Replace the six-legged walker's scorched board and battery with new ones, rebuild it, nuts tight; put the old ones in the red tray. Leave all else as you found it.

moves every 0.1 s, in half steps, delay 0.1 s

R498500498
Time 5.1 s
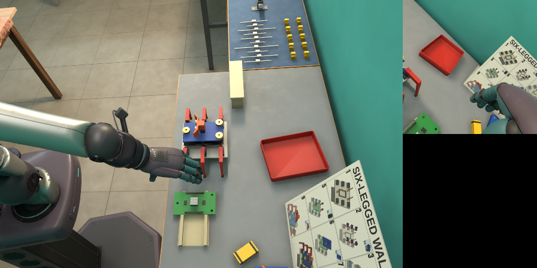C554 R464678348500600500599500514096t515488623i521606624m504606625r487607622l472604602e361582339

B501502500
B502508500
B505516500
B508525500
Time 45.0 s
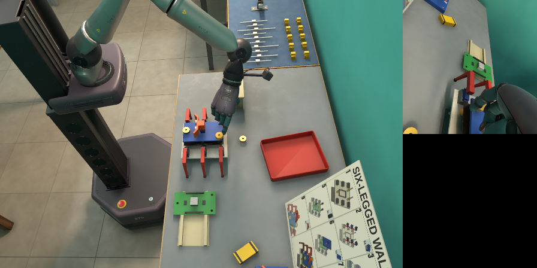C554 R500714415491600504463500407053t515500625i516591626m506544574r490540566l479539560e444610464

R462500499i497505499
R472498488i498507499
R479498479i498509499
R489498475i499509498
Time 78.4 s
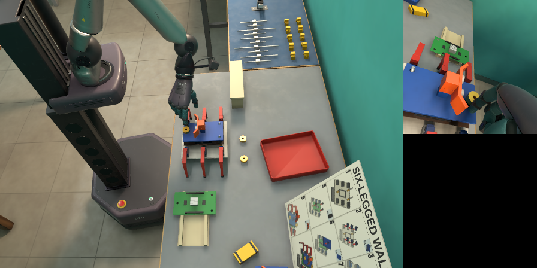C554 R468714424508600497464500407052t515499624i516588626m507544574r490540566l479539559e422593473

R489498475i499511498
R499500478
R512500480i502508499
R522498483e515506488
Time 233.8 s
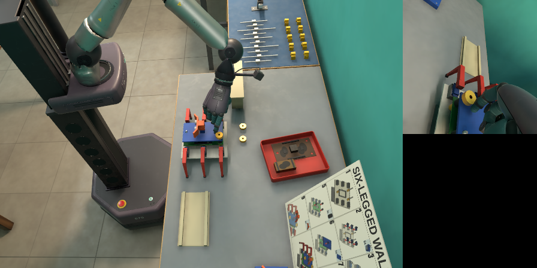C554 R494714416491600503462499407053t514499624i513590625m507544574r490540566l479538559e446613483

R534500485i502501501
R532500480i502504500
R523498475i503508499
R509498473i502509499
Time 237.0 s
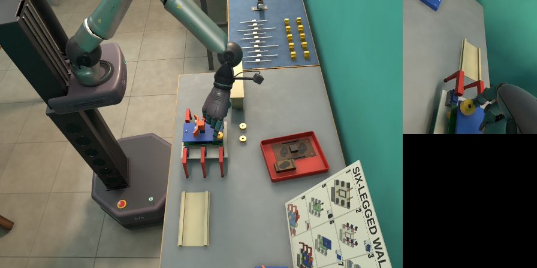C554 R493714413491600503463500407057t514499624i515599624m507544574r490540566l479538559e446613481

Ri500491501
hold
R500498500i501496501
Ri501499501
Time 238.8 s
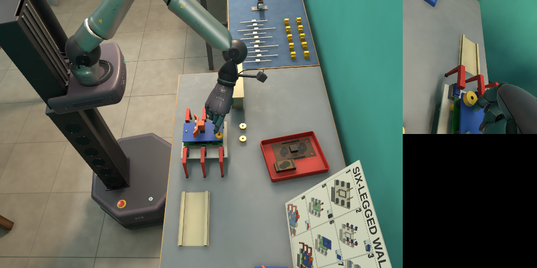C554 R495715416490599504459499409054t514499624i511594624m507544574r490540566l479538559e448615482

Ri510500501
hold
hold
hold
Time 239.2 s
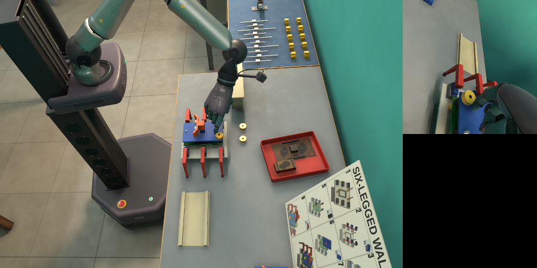C554 R494715416489599504457499410054t514499624i515594625m507544574r490540566l479538559e448615482

R505494495i507501501
R505486493
R505478495
R507470495
R505474495i506504500
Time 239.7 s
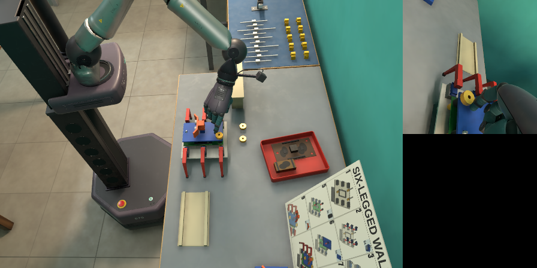C554 R494714416489599504458499409054t514499624i516592626m507544574r490540566l479538559e447614482

hold
Ri499502499
Ri495500499
Ri494499499
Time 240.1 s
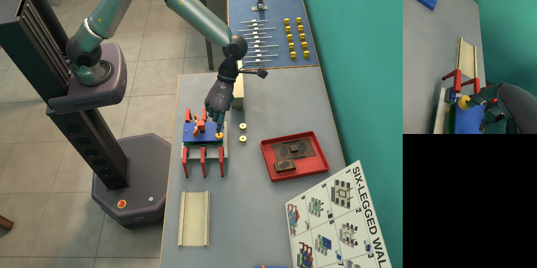C554 R495710415490599504459499409055t515499624i522595626m507544574r490540566l479538559e446613482

hold
hold
R493492479499498496500t500513500i499486500
R488488457497496490500
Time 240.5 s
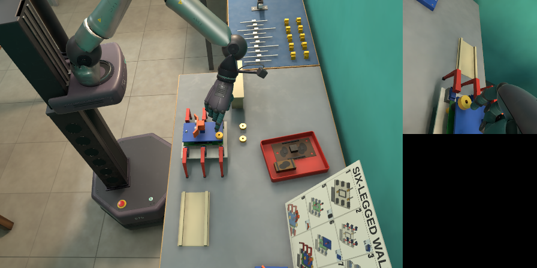C554 R495710415490599504460499409055t514499624i516594625m507544574r490540566l479538559e446613482

R481492432496494484500t501512500i500486500
R478506424494494483500t500511500i500488500
R482524440t500510500i500495500
R488536469497498492500t500509500i500496500
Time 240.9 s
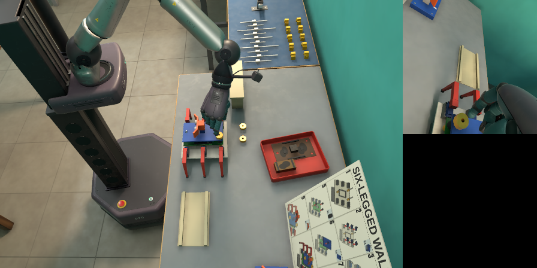C554 R493709408496600502462500408034t515512624i515579625m507544574r490540566l479538559e444610479

R493530491t500499500i500498500
Rt501502499i501492499m500500499r500500499l500501499
Rt501500500i500499500m499500500r500501500l500501500
Rt500506499i500496499m500500499r500500499
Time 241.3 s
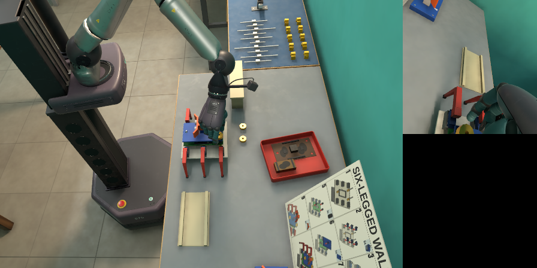C554 R492714402500600500463500407024t515520624i515573625m507544574r490540566l479539559e446612478

Rt500500501i500501500m500500501r500500501
R498496500t500501501i500501501l500500501
R500480500t500502500i500498500r499500500
R500470500t500501500i500502501r499500500
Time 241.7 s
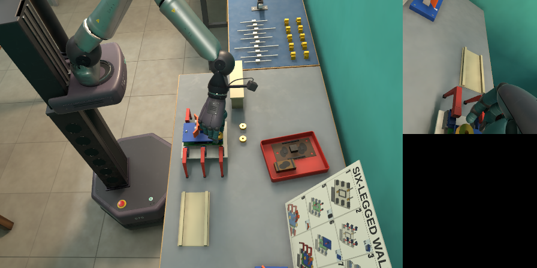C554 R492715402500600500463500407020t515522625i515571625m506543574r490540566l479539559e446612478

R500486502i499500500r500501500
R500512502r501500500
R500522502t500499500
R500514500
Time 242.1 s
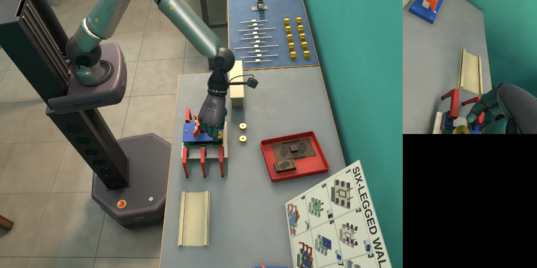C554 R492712402500600500463500407019t515523624i515571625m506543574r490541566l478539560e445611478

hold
hold
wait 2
R498498500500500502500t500488500i501512500
R500498500501500504500t500477500i501523500
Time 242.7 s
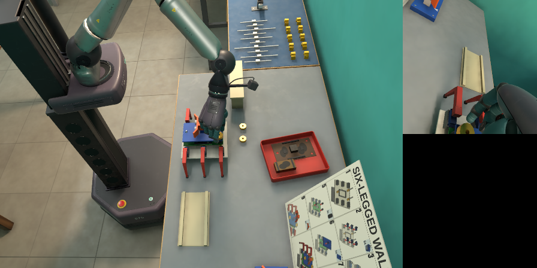C554 R492714402500600500463500407020t515522624i515571625m506543574r490540566l478539560e446612478

R503498508503500506500i500521500
R508500515503500510500
R512500527504502512500
R515500534506502513500
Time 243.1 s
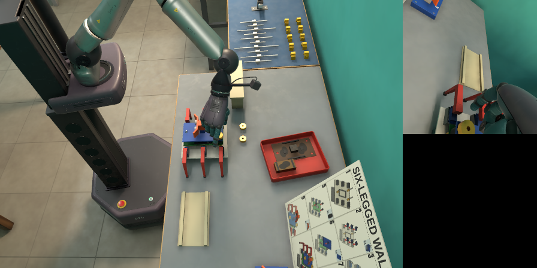C554 R493714404496600501463500407054t515500625i515594626m506543574r491540566l478539560e446613478

R505500542503500510500
R494500545
R487500542
R491500536
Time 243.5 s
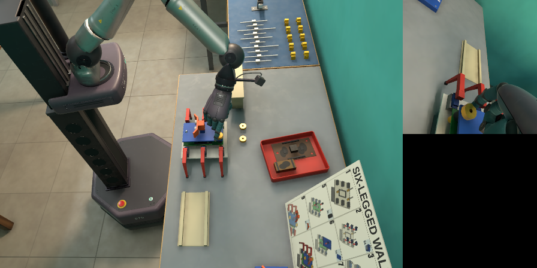C554 R493714411490599503463499407056t515499624i515598625m506543574r491540566l478539560e447614480

R497500523502500500500i501495501
Ri501493501
Ri501493501
Ri501493501
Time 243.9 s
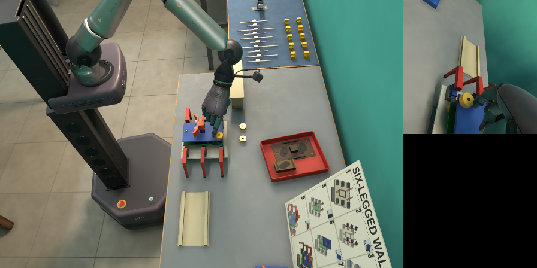C554 R492714415490599503462499407056t515499624i514597625m506543574r491540566l478539560e446613483

Ri501493501
hold
Ri502495501
R504498503
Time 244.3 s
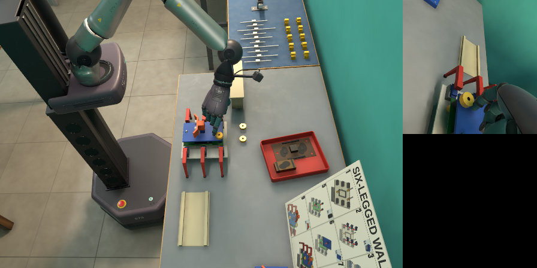C554 R493715415490599504462499407054t515499624i514593625m506543574r490540566l478539560e446613483

R509498507i502497501
R513498506
R514500502
R516500498i502499501
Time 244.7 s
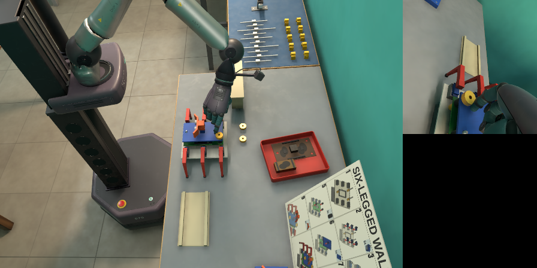C554 R494714416490599504462500407053t515499624i514591626m506543574r491540566l478539560e446614483

R516498496
R515498492i503502500
R515498490i503504500
R513498488i503506499
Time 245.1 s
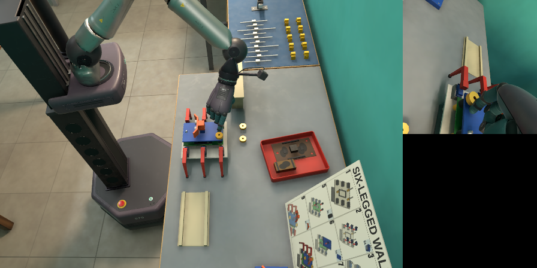C554 R496714416490599504462500407051t515499624i515587626m506543574r491540566l478539560e447615483

R511498489i502508499
R511498489i501509499
R510498487i500510499
R508500483i500511498
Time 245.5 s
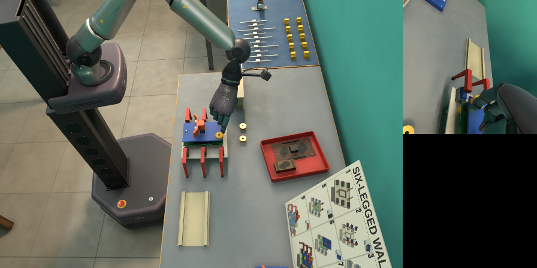C554 R499714416490599504463500407052t515499624i517589626m506543574r491540566l478539560e448616482

R506500481
R501500480i499511497
R497498480
R494498483i498507498
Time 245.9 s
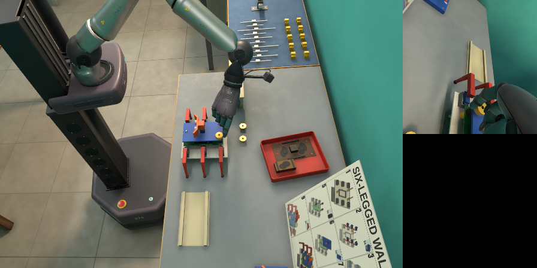C554 R501715413490599504463500407055t515499624i517596625m506543574r490540566l478539560e450617480

R492498485i497505499
R489498489i498501500
R487498494i499495501
R486498498i500493501
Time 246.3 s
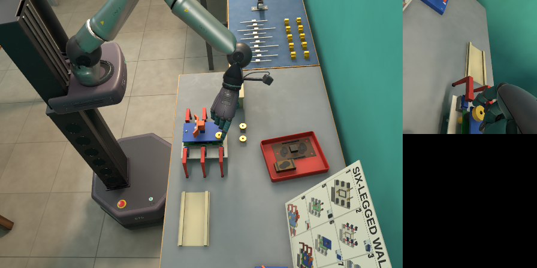C554 R499714411490599504463500407058t515499624i515601624m506543574r491540566l478539560e450617479

R484500500i500493501
R482500504i499493501
R481500507
R483500508i497493501
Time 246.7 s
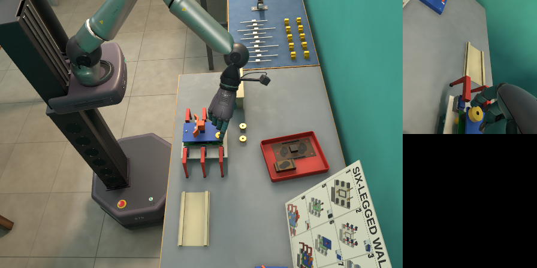C554 R497714410490599503463500407057t515499624i517598625m506543574r491540566l478539560e449616480

R483500512i497491502
R486500514i497490502
R486500514i497488502
R488500516i498486502
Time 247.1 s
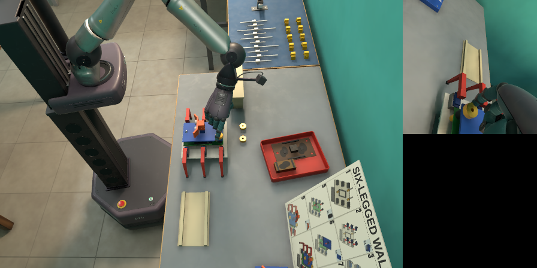C554 R494714411490599503463499407058t515499624i515600624m506543574r491540566l478539560e447614481

R492500517i499485502
R498500518
R503500520i502488501
R507500519
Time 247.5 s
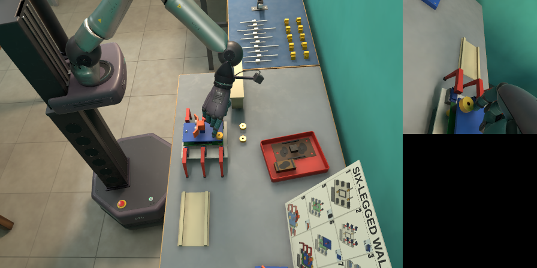C554 R493714413490599503462499407055t515499624i512594625m506543574r490540566l478539560e446614482

R508500517i503491501
R509500509i502498500
R508500503i501506500
R510498499i500509499
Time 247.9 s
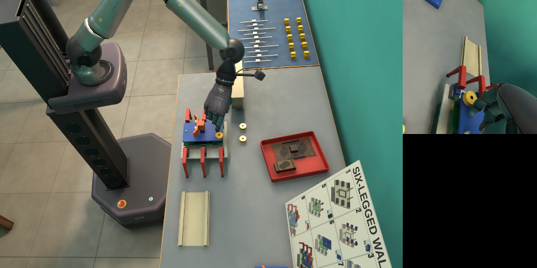C554 R495715416490599504463500407050t515499624i515584626m506543574r490540566l478539560e446614483

R512498496i500508499
R511498492i501507499
R513498490i502508499
R515498488i503509499
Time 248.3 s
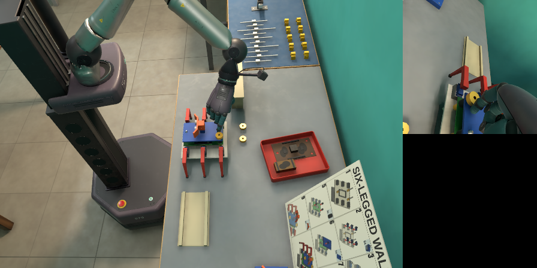C554 R496715416490599504462500407052t515499624i513588625m506543574r491540566l478539560e447615483

R517498488i504510499
R512496486i504512499
R508490487i504513499
R501488490i503513499
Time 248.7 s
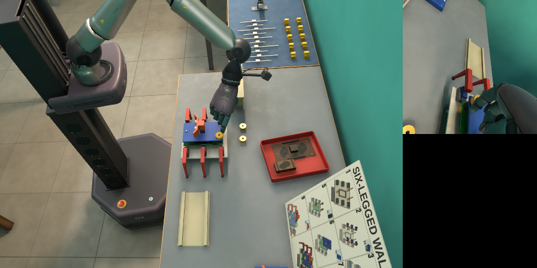C554 R499714416490599504462500407052t515499624i515589626m506543574r491540566l478539560e449616482

R499484490i502513498
R495484493i500512497
R495482493e493490493
R493482495i499511497
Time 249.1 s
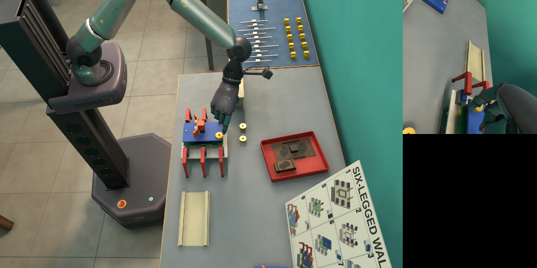C554 R500713415491599504463500407054t515499624i518593626m506543574r491540566l478539560e448616481

R493484495i497506498
Ri498494501
R500496500i498492502
Ri499493502
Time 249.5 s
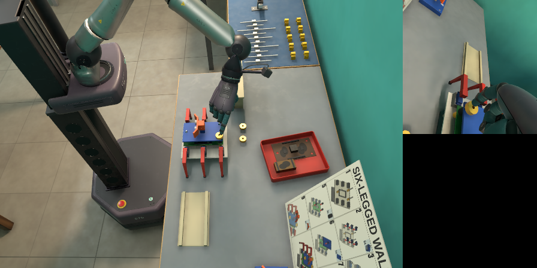C554 R499710414490599504463500407057t515499624i516599624m506543574r491540566l478539560e447614481

hold
hold
R487492481497500496500t500507500i500493500
R475488463497500490500t500512500i500489500
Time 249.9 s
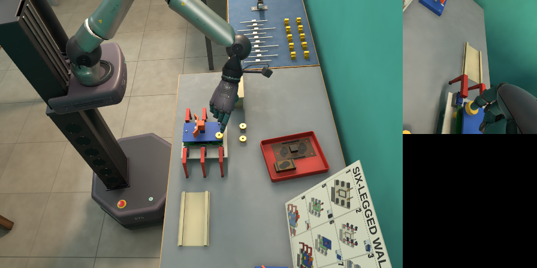C554 R499710414490599504463500407055t515499624i515594626m506543574r491540566l478539560e447614481

R458492443494500487500t500512500i500490500
R453504434494500485500t500511500i500490500
R465524448496500488500t500510500i500489500
R480536470t500510500i500489500
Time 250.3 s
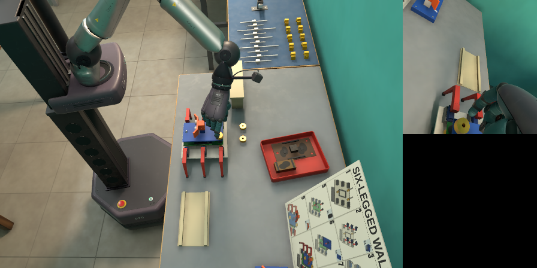C554 R493710405498600501463500407034t515513625i515581626m506543574r491540566l478539560e444611479

R492532489t500499500i500498500
Rt500505499i500493499m500500498r500500499l501500499
Rt500503500i500497500m499500500r499500500l501500500
Rt500504500i500497500m500500501
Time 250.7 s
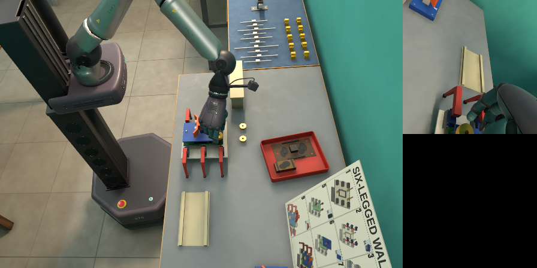C554 R492714402500600500463500407024t515519624i515572625m506544573r490540566l479539559e446612478

Ri500497500m500500501
Rt500504500i500494500
hold
Rt500505500i500494500
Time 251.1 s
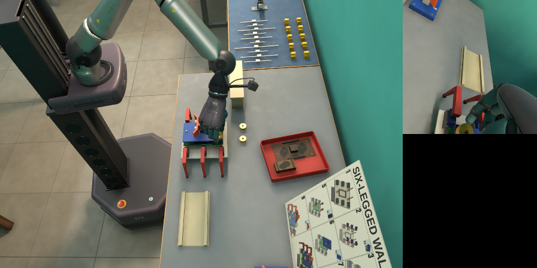C554 R492714402500600500463500407017t515523624i515568626m506543574r490540566l479539560e446612478

Rt500505500i500494500
Ri500499500
Rt500504500
Rt500502500i501494499
Rt500506498i501489497m500500499r500500499l500500499
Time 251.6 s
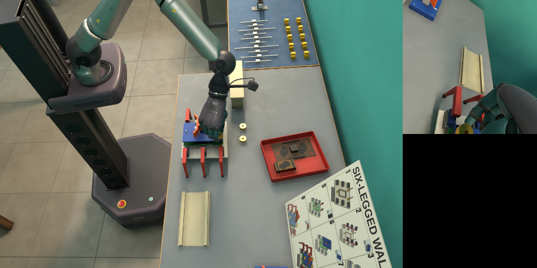C554 R492714402500600500463500407011t515528625i515565626m506543574r490540566l479539560e446612478

Rt500507498i501487497m500500497r500500497l500500497
Ri501489497
Rt501508498i502489497m500500497r500500497
Rt501510497i502488496m500500497r500500497l501501498
Rt501511497i502487496m500500497l501501498
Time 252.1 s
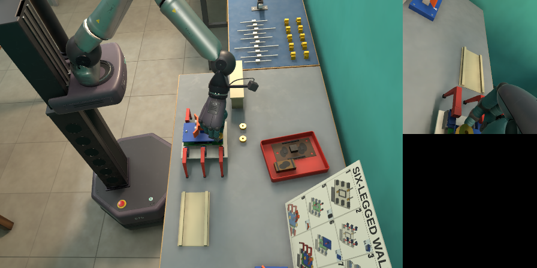C554 R492714402500600500463500407010t515529624i515563626m506544570r490540562l479540556e446612478

Rm500500497r500500497l501501498
Rt502510497m500500497r500501497l500500498
Rm500500497l500500498
hold
Rm500500497r500501498l500501498
hold
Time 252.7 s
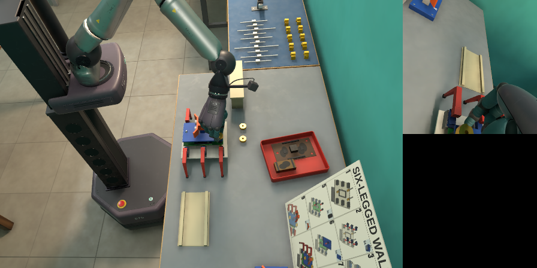C554 R492715402500600500463500407009t515529624i515563626m507544566r490541559l478540553e446612478

hold
Rt501506498i501494498m500500502r500499502l500499502
R498498500500500498500t500496500i500504500m500500504r500499503
Rt498495500i501504500m500500504r500499504l500499503
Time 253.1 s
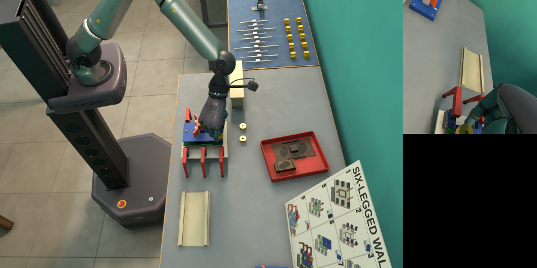C554 R492715402500600500463500407010t515529624i515563626m507544564r490541557l478541552e446612478

Rt493497500i506502500m500500503l501500502
Rt488502500i512498500m500500503r500500502l501500502
Rt486506500i514494500r500500502
Rt490508500i509493500m500500502l500500502
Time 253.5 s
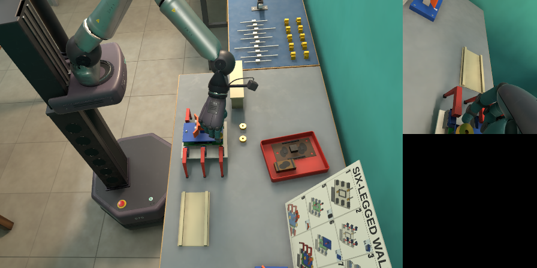C554 R492714402500600500463500407014t509526624i522566626m507544569r490540561l479540555e446612478

Rt499509500i502491499
Rt506511499i495489497m500500501r500500501
Rt510512498i493487496r500500501
Rt510507499i494491497m500500501
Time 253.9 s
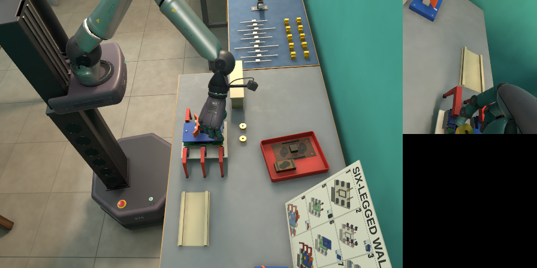C554 R492714402500600500463500407000t502535624i529557625m507544571r490540563l478540557e446612478

Rt510506499i495492497r500500501
Rt511506499i495492497
Rt512507498i494492496l500500501
Rt513508498i494492496m500500501
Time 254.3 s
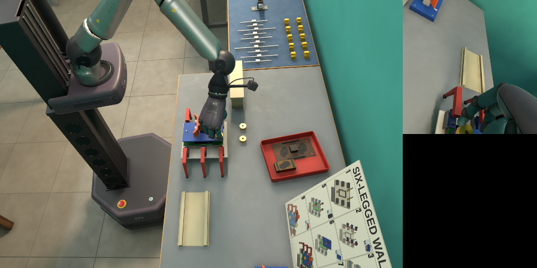C554 R492714402500600500463500407002t503534624i526558626m507544572r490540564l478540557e446612478

Rt514509497i494491496
Ri494490496
Rt513511497
Rt513512497i497489497
